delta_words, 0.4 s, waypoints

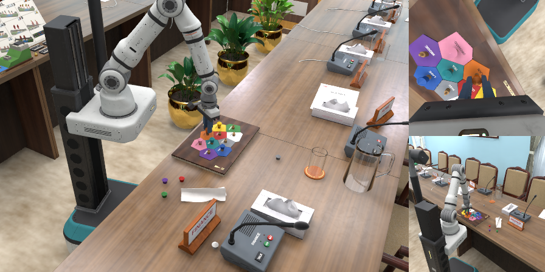R 47 1050 1483, 0 100 0, -53 0 85, 21. Base. Camera 1105, 2 59 81, 100 -3 0

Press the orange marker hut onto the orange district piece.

R left 1 down 11 tipaway 0 close 21 B500500500
